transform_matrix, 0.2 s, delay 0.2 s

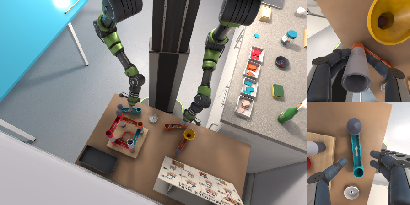R 179 -236 897, -8 -20 -98, -99 9 6, 49, tips 0 -34 145, 12 33 147, -12 32 146. L 276 137 879, -1 2 -100, 62 -78 -2, 32, tips 0 24 146, 12 -24 147, -12 -25 147. Base. Camera 736 -95 2065, -45 1 -89, -3 100 3
right matrix: -0.071 -0.994 -0.077 0.179 -0.976 0.085 -0.202 -0.236 0.207 0.061 -0.976 0.897; gripper: 0.049; thumb: 0.000 -0.034 0.145; index: 0.012 0.033 0.147; middle: -0.012 0.032 0.146
left matrix: 0.782 0.624 -0.009 0.276 0.624 -0.782 0.017 0.137 0.004 -0.018 -1.000 0.879; gripper: 0.032; thumb: 0.000 0.024 0.146; index: 0.012 -0.024 0.147; middle: -0.012 -0.025 0.147
base: 0.000 0.000 0.000

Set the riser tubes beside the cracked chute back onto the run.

right matrix: -0.063 -0.995 -0.074 0.178 -0.976 0.077 -0.203 -0.256 0.207 0.059 -0.976 0.880; thumb: 0.000 -0.033 0.145
left matrix: 0.790 0.613 -0.017 0.276 0.613 -0.790 0.015 0.137 -0.005 -0.022 -1.000 0.900; gripper: 0.012; thumb: 0.000 0.000 0.136; index: 0.012 -0.006 0.140; middle: -0.012 -0.006 0.140
